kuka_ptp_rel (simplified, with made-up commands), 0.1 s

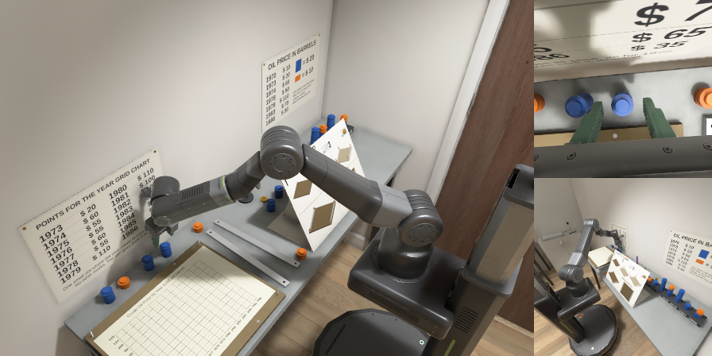R joints -38 66 47 -11 55 43, 703 371 66, 26 0 -97, 0 -100 0, 50. Torso joints 455. Base. Camera -81 882 1011, 46 -63 -62, -80 -60 1

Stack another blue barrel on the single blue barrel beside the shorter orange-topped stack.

PTP_REL {A1 -0.07, A2 0.71, A3 0.11, A4 -0.07, A5 -0.80, A6 -0.01}
